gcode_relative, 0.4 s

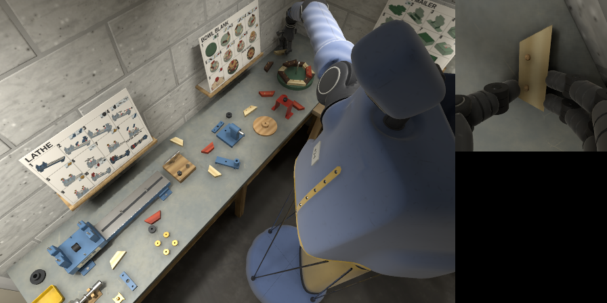R 111 -1240 875, 0 0 -100, 30 -95 0, 26, tips 0 -23 176, 15 25 178, -15 25 178. Base. Camera 370 380 2106, 4 -53 -84, -100 -8 0

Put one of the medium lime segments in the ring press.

G91 G1 X-5.9 Y6.4 Z25.7 A-0.1 B-0.1 C-0.2 S10.6
